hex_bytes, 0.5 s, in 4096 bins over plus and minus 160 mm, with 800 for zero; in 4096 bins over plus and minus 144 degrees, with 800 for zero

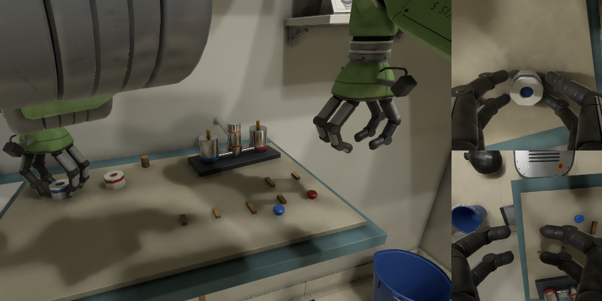R 222 199 446, 0 100 0, -97 0 -24, 35, tips 19 -26 131, 18 25 131, -18 24 130, -18 -25 131. L -370 302 511, 0 100 0, -99 0 10, 47, tips 18 32 146, 18 -32 146, -18 -31 146, -18 31 146. Base. Camera 336, -1 41 91, 100 3 0

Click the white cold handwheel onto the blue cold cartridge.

800800800800800800B838008008008008008008008008008008008008018048018018017FBD8C80074B7E28008E27D68008D37D680071F7D5800800800
